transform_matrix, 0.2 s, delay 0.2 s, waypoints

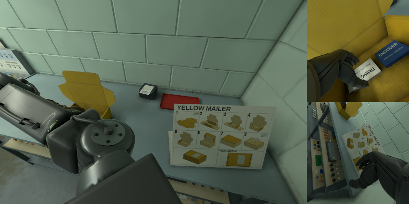R 401 -171 987, 21 13 -97, 7 99 15, 43, tips 12 12 104, 18 67 105, 3 67 105, -11 68 102, -23 70 92. L -50 719 835, 10 -9 -99, -64 -77 0, 58, tips 13 -4 105, 18 -74 106, 3 -75 106, -10 -75 102, -23 -76 91. Base. Head 59 41. Camera 93 74 1394, 39 64 -66, 86 -51 0
right matrix: -0.975 0.066 0.213 0.401 0.096 0.986 0.134 -0.171 -0.201 0.151 -0.968 0.987; gripper: 0.043; thumb: 0.012 0.012 0.104; index: 0.018 0.067 0.105; middle: 0.003 0.067 0.105; ring: -0.011 0.068 0.102; little: -0.023 0.070 0.092
left matrix: 0.759 -0.642 0.105 -0.050 -0.636 -0.767 -0.087 0.719 0.136 -0.001 -0.991 0.835; gripper: 0.058; thumb: 0.013 -0.004 0.105; index: 0.018 -0.074 0.106; middle: 0.003 -0.075 0.106; ring: -0.010 -0.075 0.102; little: -0.023 -0.076 0.091
base: 0.000 0.000 0.000
head: 1.030 0.723

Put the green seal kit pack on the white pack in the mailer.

right matrix: -0.974 0.070 0.215 0.402 0.098 0.987 0.125 -0.171 -0.204 0.143 -0.969 0.987; thumb: 0.013 0.012 0.104; index: 0.017 0.067 0.105; little: -0.023 0.069 0.092
left matrix: 0.752 -0.651 0.107 -0.033 -0.644 -0.759 -0.094 0.704 0.143 0.002 -0.990 0.923; thumb: 0.012 -0.004 0.105; ring: -0.011 -0.076 0.102; little: -0.023 -0.077 0.091
base: 0.000 -0.001 -0.001
head: 1.019 0.725
